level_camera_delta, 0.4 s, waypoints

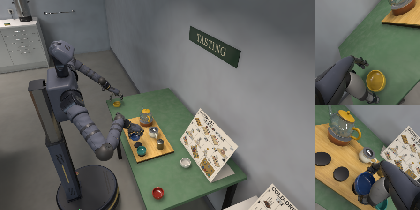R -160 1079 1186, 0 100 0, 89 0 45, 60, tips 15 9 125, 24 84 126, 6 85 125, -10 43 56, -22 41 51. L -387 1117 1724, 1 100 0, -99 1 -12, 87, tips 15 5 125, 24 -98 125, 6 -97 126, -10 -40 66, -21 -39 59. Base. Camera 1186, 0 56 83, 100 0 0

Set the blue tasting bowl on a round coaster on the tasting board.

R460509620500500500485t501514499i499493500m500492499r500500500l500500500 L500500500500500500499t500500500m500500500r500500500l501500500
